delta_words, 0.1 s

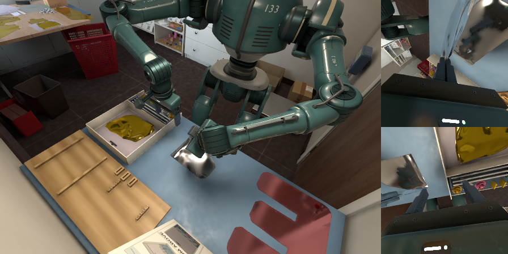R -44 489 491, 11 98 14, -79 0 61, 85. L 60 498 404, -13 76 63, -53 48 -69, 2. Base. Camera 1371, 6 74 67, 100 -8 0

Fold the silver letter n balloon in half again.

R right 1 tipaway 0 L left 7 down 9 near 11 tipaway 4 tipright 4 open 8 B500500500
